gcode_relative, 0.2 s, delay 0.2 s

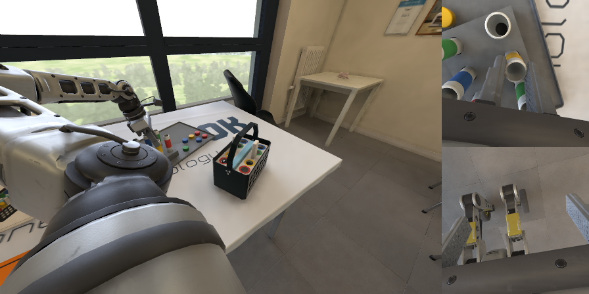R 351 -198 1047, 0 0 -100, 0 -100 0, 110. L 128 629 862, 27 -5 -96, -18 -98 0, 23. Base. Head 58 36. Camera 86 74 1192, 43 69 -59, 85 -53 0

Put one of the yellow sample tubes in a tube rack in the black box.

T2 G91 G1 X0.3 Y0.8 Z14.9 A0.0 B0.0 C0.0 S0.0
